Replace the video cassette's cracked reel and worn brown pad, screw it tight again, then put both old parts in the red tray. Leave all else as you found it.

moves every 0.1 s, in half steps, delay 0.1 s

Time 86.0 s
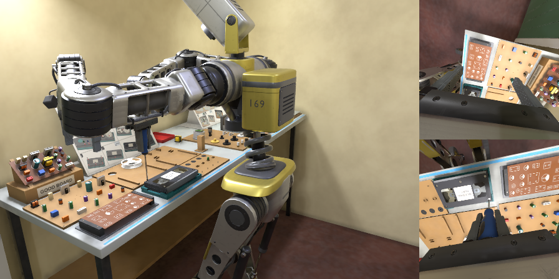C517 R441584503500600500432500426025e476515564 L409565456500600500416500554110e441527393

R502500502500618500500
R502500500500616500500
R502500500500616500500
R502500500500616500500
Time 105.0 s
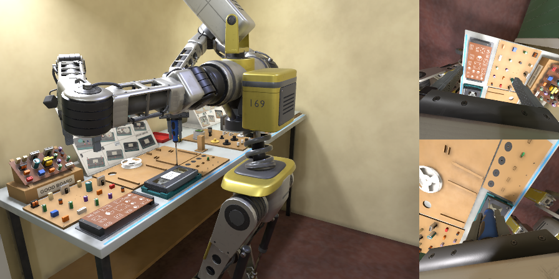C517 R464585538500600501600500510025e498492588 L409565456500600500416500554110e441526393

R502518500500450500500
R502520502498404500500
R504518502498384500500
R504518502498380500500
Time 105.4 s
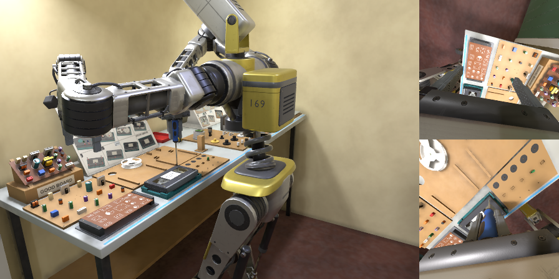C517 R464585538500600500577500563025e498495591 L409565456500600500416500554110e441527393

R502518504500380500500e497526512
R502518504500382498500e497522510
R502518504500382500500e497524510
R502518504500380500500e497524510
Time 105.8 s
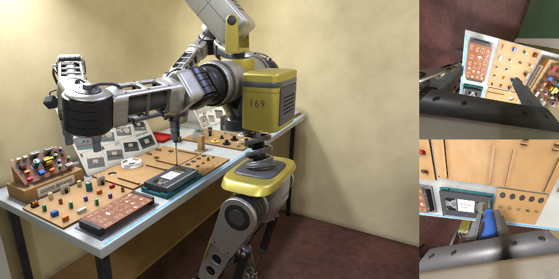C517 R465585538500600500499500600025e498499594 L409565455500600500416500554110e441526393

R501518506500380500500e497524508
R501518506500380500500e499524510
R499518506502380500500e497524508
R500518504502380500500e495522505
